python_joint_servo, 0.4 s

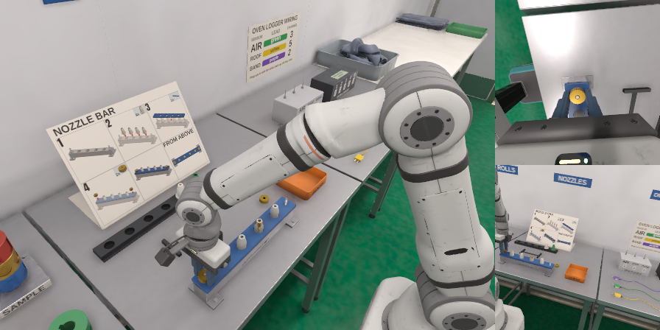R joints -24 23 111 0 47 118, 499 196 80, 0 0 -100, 100 -6 0, 29. Torso joints 455. Base. Camera 205 504 716, 43 -66 -61, -82 -57 4
arm.servo_j([-0.420, 0.393, 1.936, -0.002, 0.818, 2.055])
arm.gripper.move(0.029)
torso.move(0.455)
base.move(0.000, 0.000, 0.000)

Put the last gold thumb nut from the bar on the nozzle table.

arm.servo_j([-0.422, 0.390, 1.940, -0.007, 0.811, 1.054])
arm.gripper.move(0.018)
